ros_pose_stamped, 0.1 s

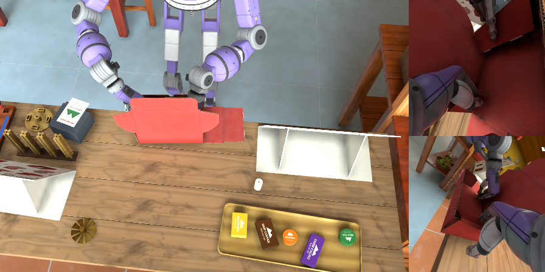R 526 -140 836, 24 2 -97, 26 96 8, 47, tips 15 9 124, 14 100 125, 6 42 69, -10 40 66. L 563 69 811, 20 23 -95, -77 64 -1, 0, tips 14 -37 124, 17 -49 125, 7 -46 59, -10 -43 56. Base. Camera 1315 214 2142, -48 -6 -88, -10 100 -2
right_pose: {position: {x: 0.5262, y: -0.1396, z: 0.8356}, orientation: {x: 0.133, y: 0.984, z: 0.025, w: 0.120}}
right_gripper: {position: 0.0469}
right_thumb: {thumb_x: 0.0151, thumb_y: 0.0094, thumb_z: 0.1245}
right_index: {index_x: 0.0145, index_y: 0.1002, index_z: 0.1253}
right_middle: {middle_x: 0.0059, middle_y: 0.0424, middle_z: 0.0685}
right_ring: {ring_x: -0.0100, ring_y: 0.0402, ring_z: 0.0661}
left_pose: {position: {x: 0.5631, y: 0.0690, z: 0.8115}, orientation: {x: -0.421, y: 0.894, z: 0.060, w: 0.140}}
left_gripper: {position: 0.0000}
left_thumb: {thumb_x: 0.0144, thumb_y: -0.0370, thumb_z: 0.1243}
left_index: {index_x: 0.0171, index_y: -0.0487, index_z: 0.1245}
left_middle: {middle_x: 0.0066, middle_y: -0.0458, middle_z: 0.0595}
left_ring: {ring_x: -0.0099, ring_y: -0.0432, ring_z: 0.0556}
base: {forward: 0.0000, left: 0.0000, turn_left: 0.000}

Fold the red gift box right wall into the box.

right_pose: {position: {x: 0.5212, y: -0.1304, z: 0.8217}, orientation: {x: 0.122, y: 0.984, z: -0.031, w: 0.127}}
right_gripper: {position: 0.0444}
right_thumb: {thumb_x: 0.0152, thumb_y: 0.0123, thumb_z: 0.1245}
right_index: {index_x: 0.0146, index_y: 0.0994, index_z: 0.1255}
right_middle: {middle_x: 0.0057, middle_y: 0.0437, middle_z: 0.0740}
right_ring: {ring_x: -0.0100, ring_y: 0.0402, ring_z: 0.0659}
left_pose: {position: {x: 0.5614, y: 0.0705, z: 0.7954}, orientation: {x: -0.420, y: 0.896, z: 0.062, w: 0.132}}
left_thumb: {thumb_x: 0.0185, thumb_y: -0.0626, thumb_z: 0.1137}
left_index: {index_x: 0.0216, index_y: -0.0277, index_z: 0.1135}
left_middle: {middle_x: 0.0066, middle_y: -0.0454, middle_z: 0.0622}
left_ring: {ring_x: -0.0099, ring_y: -0.0433, ring_z: 0.0556}
base: {forward: 0.0000, left: 0.0001, turn_left: 0.000}
